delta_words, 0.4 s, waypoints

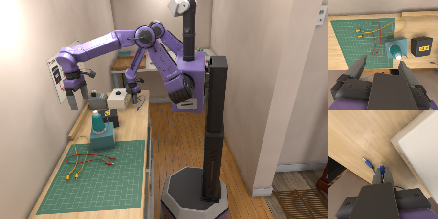R -249 725 1397, 0 100 0, -84 0 54, 11. L -419 461 911, 0 100 0, 18 0 98, 94. Base. Camera 770, -3 50 87, 100 5 0

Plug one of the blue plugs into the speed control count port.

R right 8 up 5 away 38 cw 31 close 11 L right 0 B500500500
